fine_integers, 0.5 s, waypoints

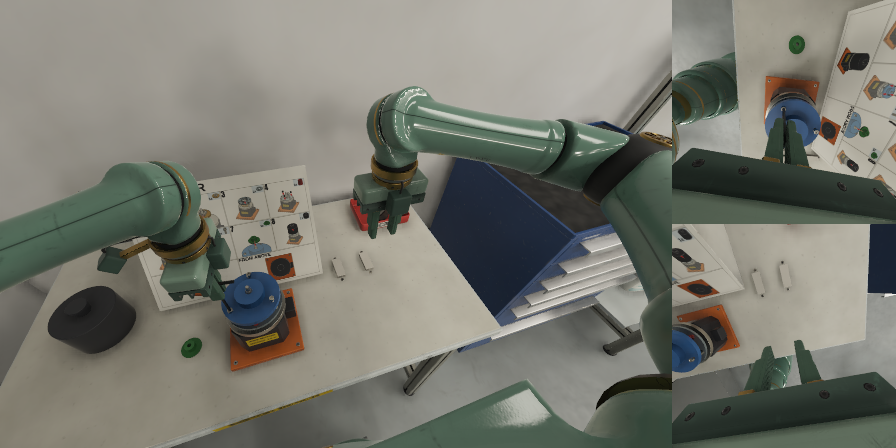R 416 -214 263, 0 0 -100, -3 -100 0, 30. L 399 97 230, 0 -1 -100, 99 -15 0, 4. Base. Camera 120 -25 629, 66 -21 -72, -31 -95 0
41636,-21377,26276,31385,-498,-64,2955,39906,9746,22978,23734,20426,-105,436,0,0,0

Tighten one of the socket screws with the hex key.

41634,-21384,26280,31384,-499,-60,2955,39965,9688,23595,15843,27021,-75,0,0,-2,-3
